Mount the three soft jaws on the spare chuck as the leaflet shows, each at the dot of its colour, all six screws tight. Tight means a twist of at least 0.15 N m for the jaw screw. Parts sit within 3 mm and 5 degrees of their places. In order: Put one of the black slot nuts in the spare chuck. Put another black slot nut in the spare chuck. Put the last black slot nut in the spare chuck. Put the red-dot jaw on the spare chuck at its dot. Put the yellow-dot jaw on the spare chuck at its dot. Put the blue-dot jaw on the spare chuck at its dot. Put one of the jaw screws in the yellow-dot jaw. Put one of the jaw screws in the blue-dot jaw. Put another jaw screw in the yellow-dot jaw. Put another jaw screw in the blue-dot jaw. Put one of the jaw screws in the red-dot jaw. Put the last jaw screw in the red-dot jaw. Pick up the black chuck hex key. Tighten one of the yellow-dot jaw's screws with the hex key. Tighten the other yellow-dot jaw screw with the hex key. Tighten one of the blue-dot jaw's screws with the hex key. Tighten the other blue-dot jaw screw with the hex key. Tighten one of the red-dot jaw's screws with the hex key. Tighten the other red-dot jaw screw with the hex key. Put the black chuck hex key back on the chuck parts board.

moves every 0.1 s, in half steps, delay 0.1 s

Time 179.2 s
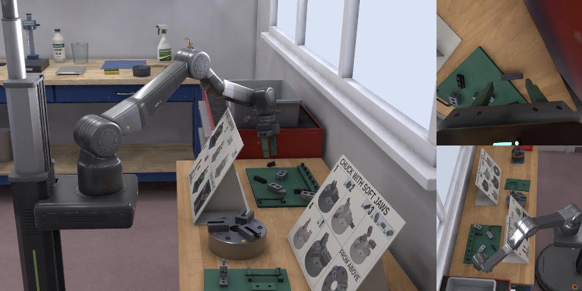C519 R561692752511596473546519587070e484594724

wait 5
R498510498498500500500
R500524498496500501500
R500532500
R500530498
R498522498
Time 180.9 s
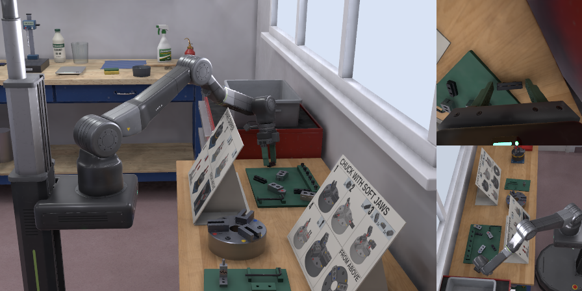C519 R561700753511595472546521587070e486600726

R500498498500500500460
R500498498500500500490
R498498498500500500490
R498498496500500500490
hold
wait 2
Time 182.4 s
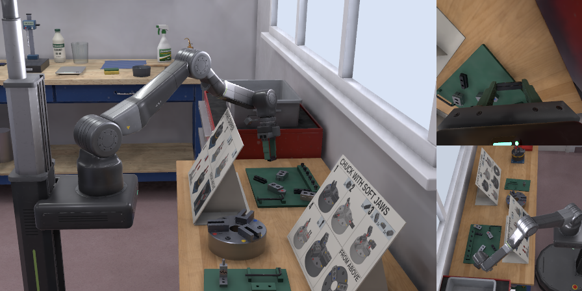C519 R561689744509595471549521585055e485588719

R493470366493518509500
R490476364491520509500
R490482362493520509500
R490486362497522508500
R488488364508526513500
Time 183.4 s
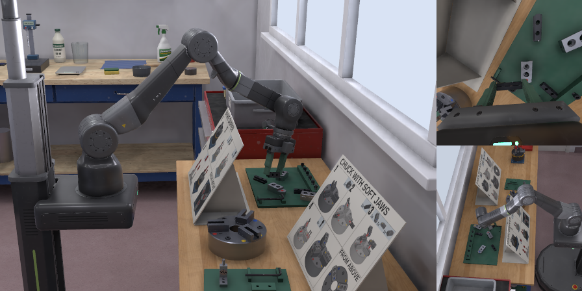C519 R554680674476597494576523561055e493569673

R455484389552538509500
R448482392555540505500
R442480397559544500500
R438480399560546496500
R433480404561550490500
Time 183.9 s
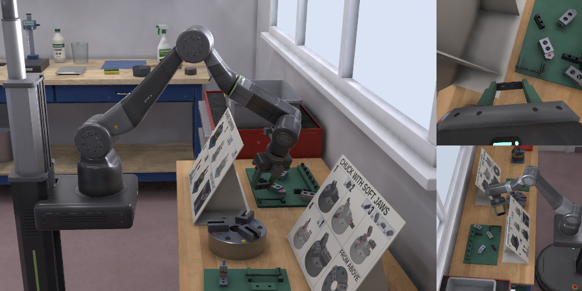C519 R540676645480584551594501534055e487564639

R429478406560556484500
R426476409558562480500
R424476409555566477500
R423478405551572473500
R423480401545576472500
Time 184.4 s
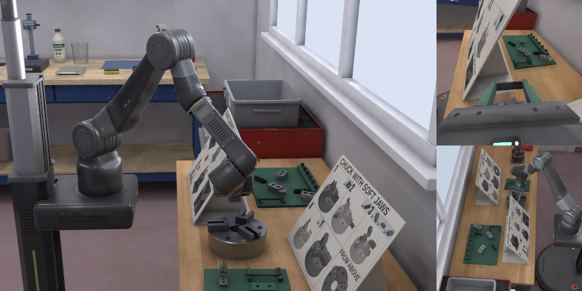C519 R523671622527548583596481480055e473563611

R424490397541580473500
R424504395537582475500
R424528395534580479500
R427550403530576484500
R441578421529566488500
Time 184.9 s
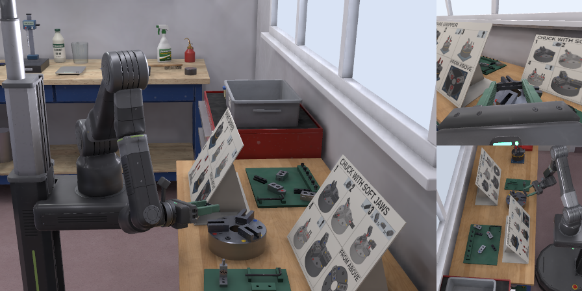C519 R500673591591504542542484411055e442579573

R458598443525554493500
R478596467518534498500
R490578485512516502500
R498544496
R498514502
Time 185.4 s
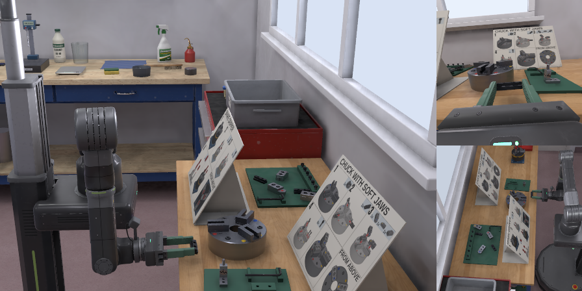C519 R491695579600496508508500400055e434605558

hold
hold
hold
hold
R502500504
R503500506
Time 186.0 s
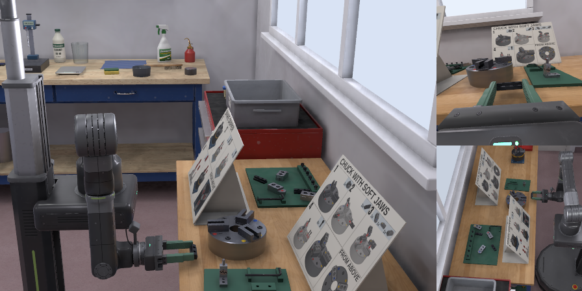C519 R491696579600497508508500400055e434605558

hold
hold
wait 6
R498510502
R498520502
R498518502
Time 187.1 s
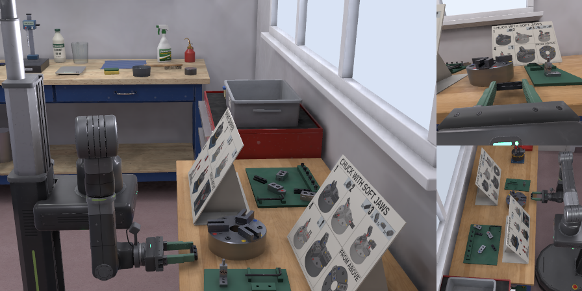C519 R491698580600497508508500400055e435606557

R500510502
R501506504
hold
R500500502
R500500502500500500500
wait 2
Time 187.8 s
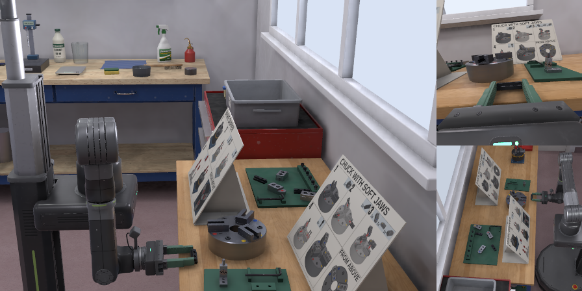C519 R491700580600496508508500400055e435610556

R500500502500500500513
hold
hold
hold
hold
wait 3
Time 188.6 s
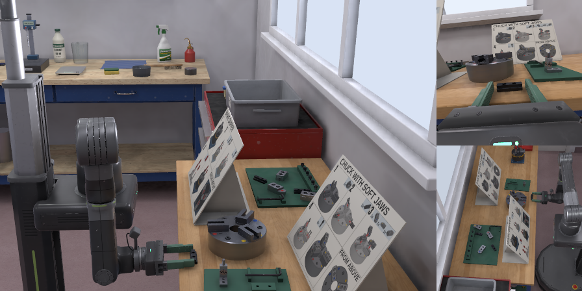C519 R492700580600496508508500400068e435610556

R500486502
R500472502
R498460502
R500456500498500502500
R505458495489500509500
R511466493476498519500
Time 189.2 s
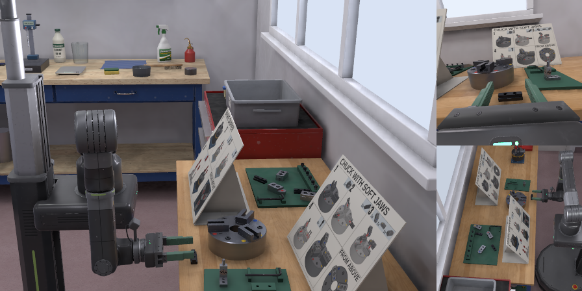C519 R492692580600498508508499400068e434597561

R513482492455494538500
R509498493437490555500
R505504493429480562500
R501508494432472563500
R501508494436464565500
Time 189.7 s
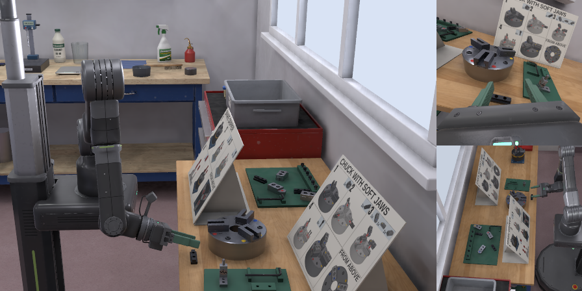C519 R494689577589544509529458414068e440566583

R499506492442460564500
R497504490449458559500
R497504492460458552500
R499502492470462546500
R497504494475464544500
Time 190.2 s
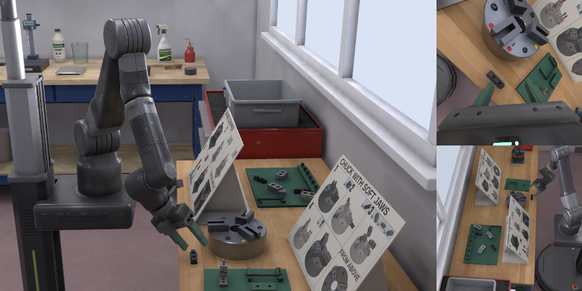C519 R493691575551586505579456457068e452553607

R498504496479460543500
R497506494482458545500
R495512495484454548500
R492518497488454550500
R492514497492472533500
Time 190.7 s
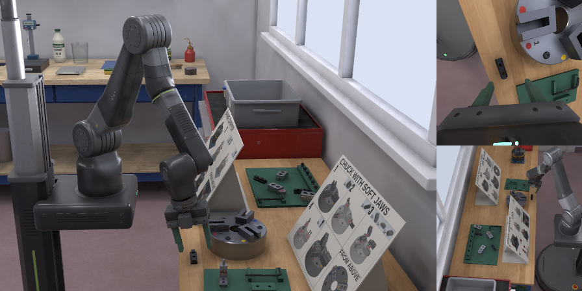C519 R493692573511599501599489500068e464555614

hold
R494500503
R496500502500500502500
R498500502
hold
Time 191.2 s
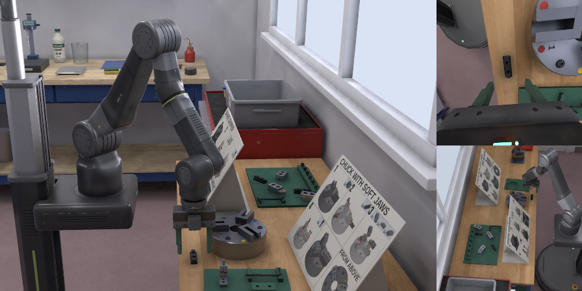C519 R492694572500600500600500508068e466556615

hold
hold
R496498502
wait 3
R498500502500500500462
hold
hold
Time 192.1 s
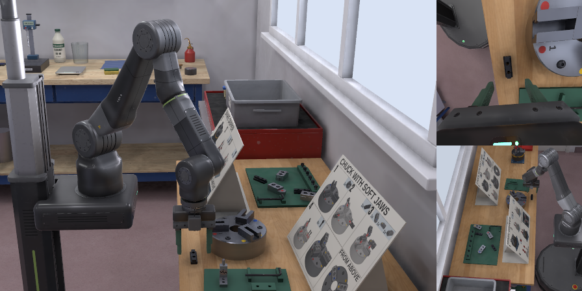C519 R492694572500600500600500508068e466556615

hold
hold
hold
hold
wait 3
R498512500
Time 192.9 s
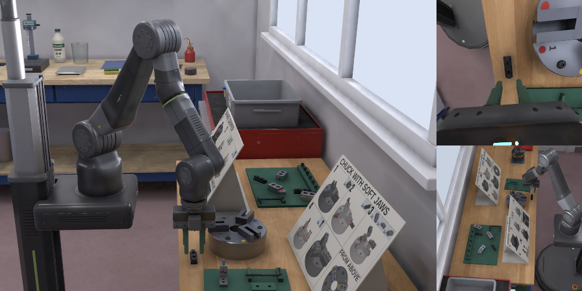C519 R492694572500600500600500508030e466556615

R498528500500498498500
R498534500
R498532502
R498526502
R498518502
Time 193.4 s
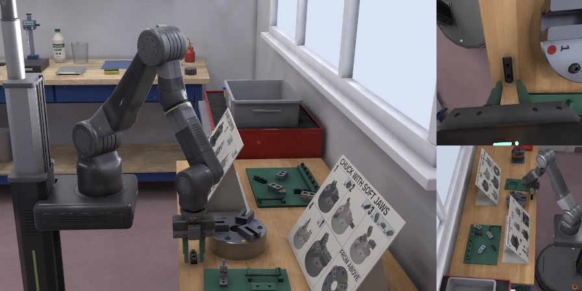C519 R492701572501600500600499509030e469560611

R498508502
R498500502500500500500
hold
R498498500
hold
hold
R498498502500500500470
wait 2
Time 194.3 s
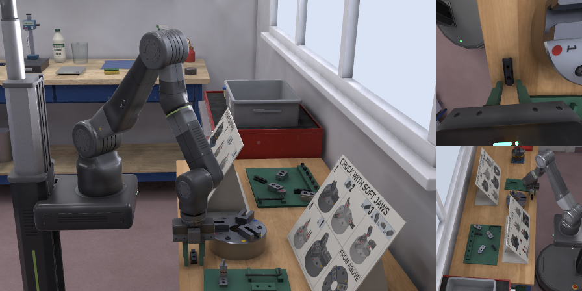C519 R492703572500600500600500509030e471562610

hold
hold
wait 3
R498486502
R498470502500506500500
R499450504501534496500
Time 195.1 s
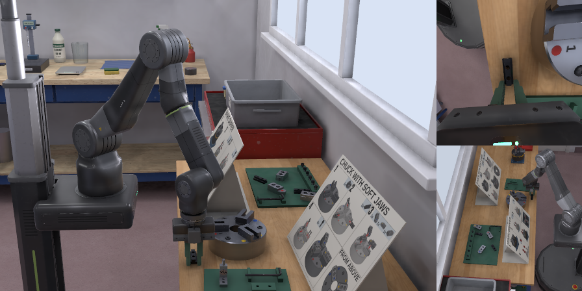C519 R492702572500600500600500509019e470562611

R499438506503566492500
R497438510505584489500
R496446515507592489500
R495454523509596489500
R492462529511596489500
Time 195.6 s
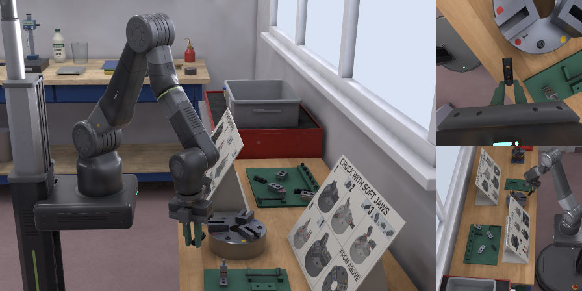C519 R491688574508600501587493451019e460552617

R487474540515594490500
R482486551515592490500
R478502565513576492500
R473516574511554493500
R476526566507530495500
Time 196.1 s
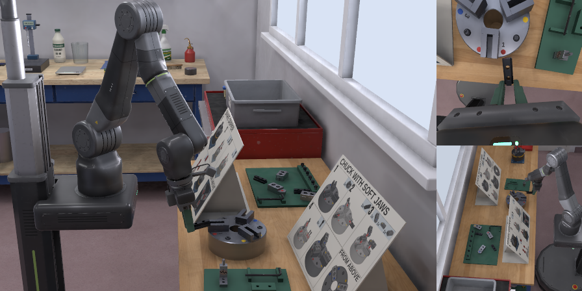C519 R488683586518598501521497402019e453545626

R482530549
R489520528
hold
hold
hold
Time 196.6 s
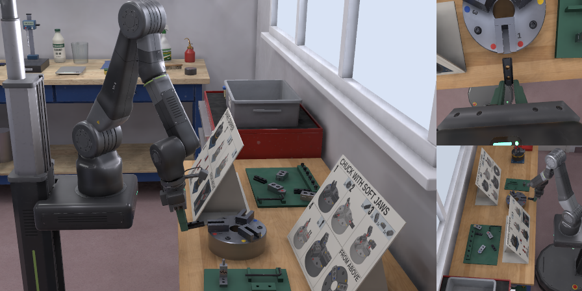C519 R484688597520598502508500400019e455545628

hold
R500500500
hold
R500498502
R500498502
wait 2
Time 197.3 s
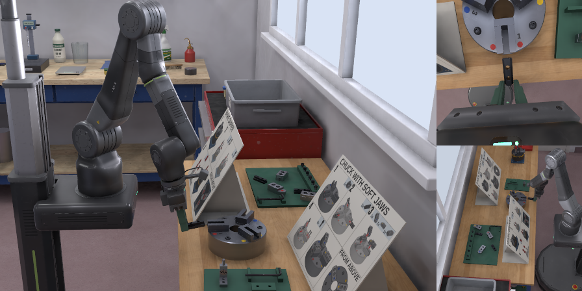C519 R485689597520598502508500400019e455545627

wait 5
R506504501
R512510500498498500500
R510508501
R504502503
R502500504
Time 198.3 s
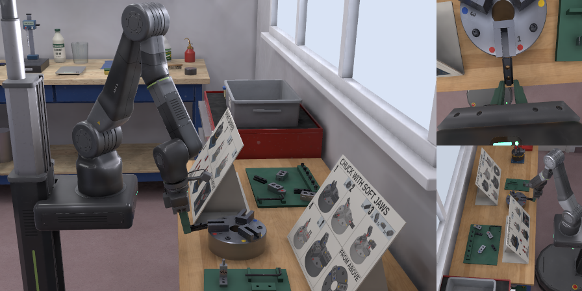C519 R487690596519598501509499400019e457546627

R500500502
R500500502
R500500502500500500500
R500498502501500504500
R502494502499500510500
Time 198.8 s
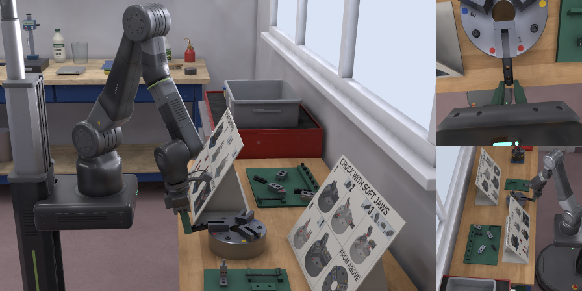C519 R487691597518598502509500400019e458547627

R502492502498500514500
R502490502498500516500
R502490502498500516500
R502490502498500514500
R504492501497500510500
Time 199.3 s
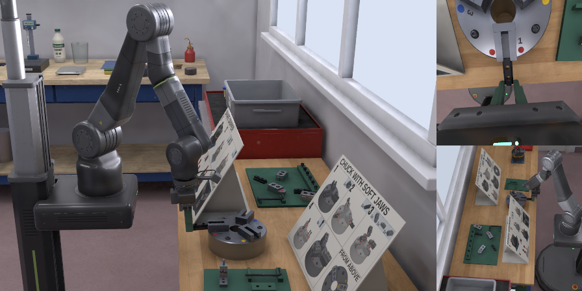C519 R488688597504600500509500400019e460547630

R504494501499500506500
R506496503
R506498503
R504498501500500500500
R500498502
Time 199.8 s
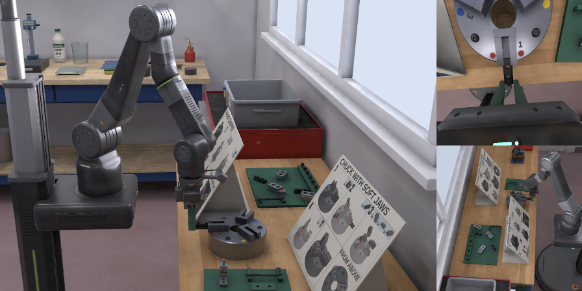C519 R490688597501600500509500400019e462547631

hold
hold
R508498503
R519498504
R525498503
R525498503
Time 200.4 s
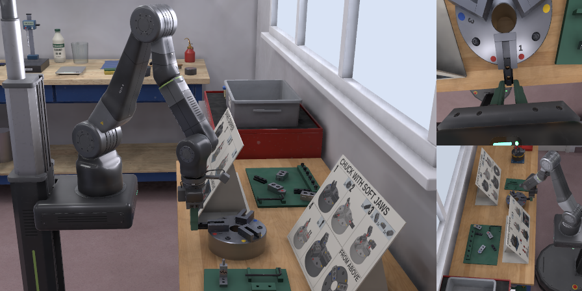C519 R492688597500600500509500400019e463548631

R523498505
R519498504
R512498502
R508498503
hold
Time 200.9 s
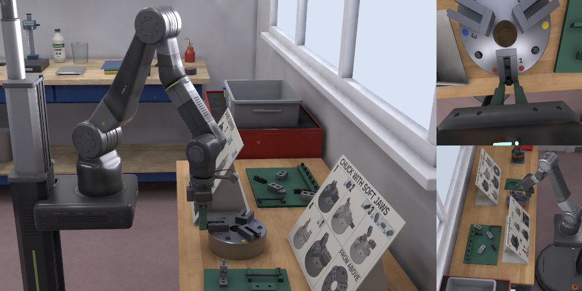C519 R498688597500600500509500400019e465549632

R500498502
hold
hold
R498498502500500500511
hold
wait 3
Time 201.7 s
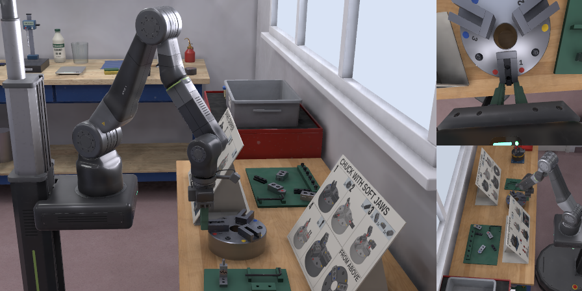C519 R498688597500600500509500400024e466549632

hold
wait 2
R494488501
R492472501500496500500
R503444510502480502500
R519422520504458503500
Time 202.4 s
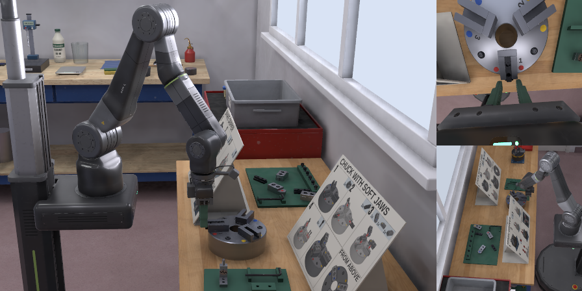C519 R497684598500600500512500401030e463548633

R543424539506432503500
R566442556509412505500
R577466563513404504500
R577484563514404502500
R572494559516404500500
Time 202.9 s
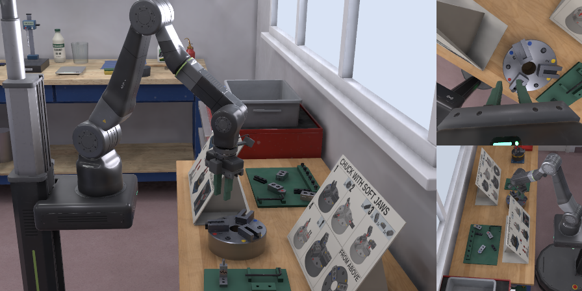C519 R515668611494600507580509441030e462545642

R566502558518404500500
R564506556520404497500
R562506557522404495500
R556506557521406493500
R552508558523406491500
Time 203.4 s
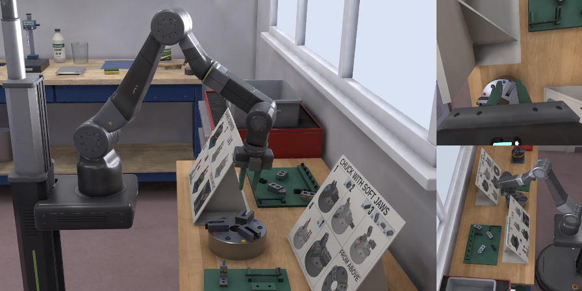C519 R533670626485598516596510528030e476553646

R546508561525406489500
R543508565527406488500
R537506568526406486500
R533508570528408486500
R527508571530410484500
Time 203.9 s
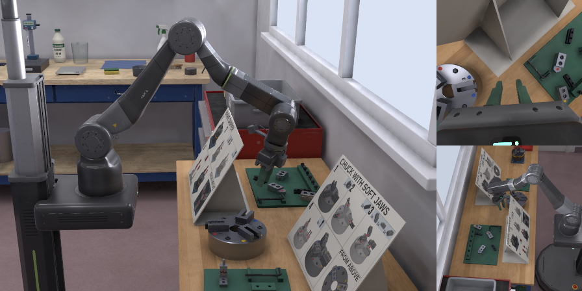C519 R545672644478595524539486591030e486561652

R523508572532410482500
R518506576534410481500
R510508577534410479500
R506506580535412477500
R501506583537412477500
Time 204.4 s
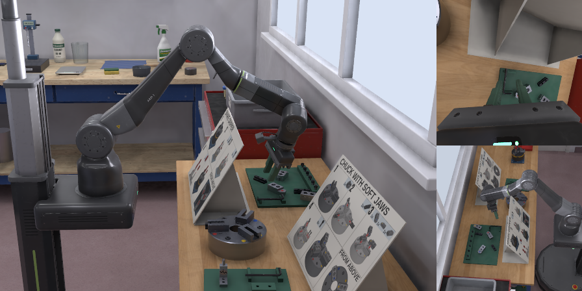C519 R550674662472591531463460584030e491566658

R495508583539414475500
R491508586539414473500
R487508588541416473500
R486508591543416472500
R484512593545418470500
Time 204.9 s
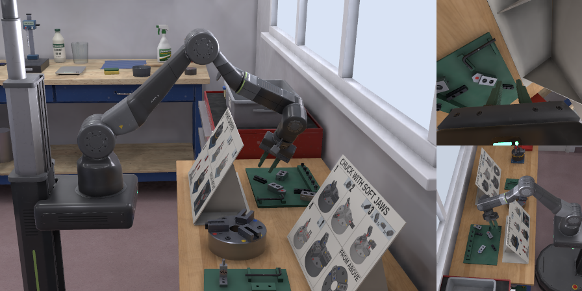C519 R548677688465585539408460504030e494570669

R483516599544420468500
R481526605544422468500
R481536603544428468500
R486546578531450478500
R490546548517476488500
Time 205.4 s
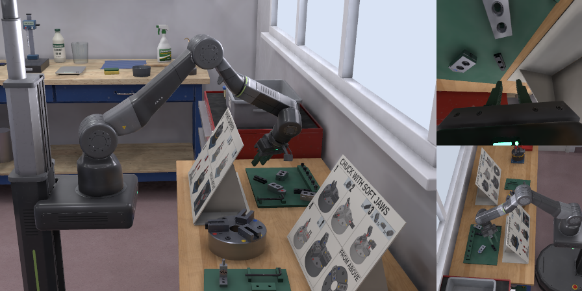C519 R544684713459580545421494439030e496575680

R495530521507492495500
hold
hold
hold
hold
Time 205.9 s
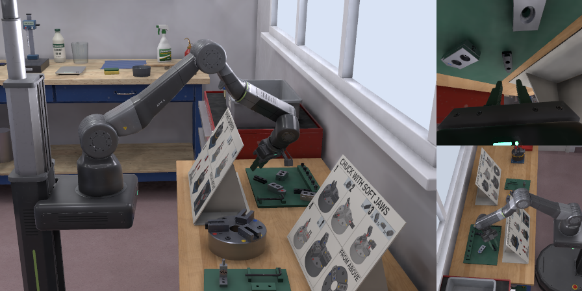C519 R544690717459579546425500434030e499580684

hold
hold
R498498496
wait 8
R498512500
R498528500500498500500
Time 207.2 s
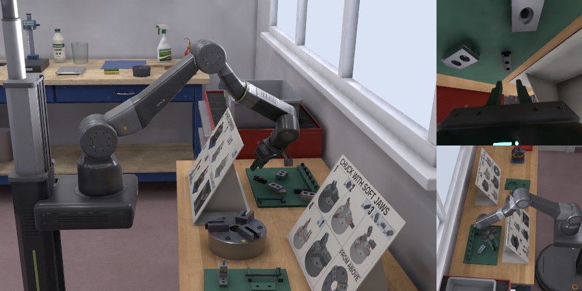C519 R544691717459579546425500434030e499580684

R498536500
R498534500
R498524498
R498516498
R498508498
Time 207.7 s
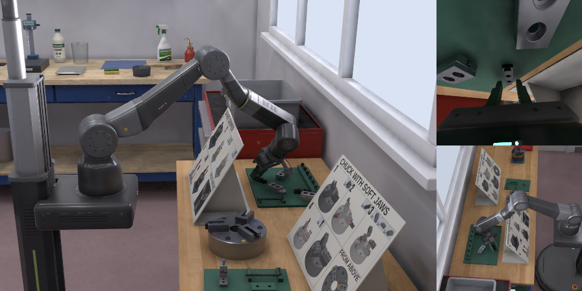C519 R544699717459579545426500433030e502585685

hold
hold
R498498498500500498470
hold
hold
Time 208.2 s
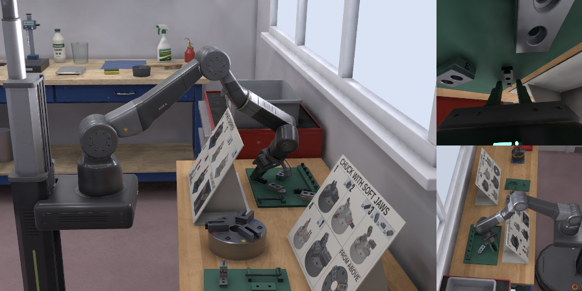C519 R544699717459579545426500433022e502585685

hold
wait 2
R500484500
R501468496500502500500
R513450478498508500500
R531440456494514499500
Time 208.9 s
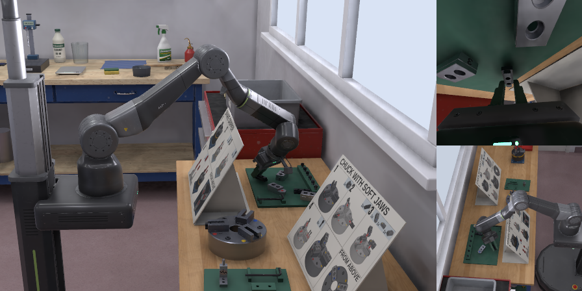C519 R544695716460579546425500434019e500582683

R555448424488524498500
R574466400484534498500
R582482386484542498500
R578492383485548496500
R558494375485552494500
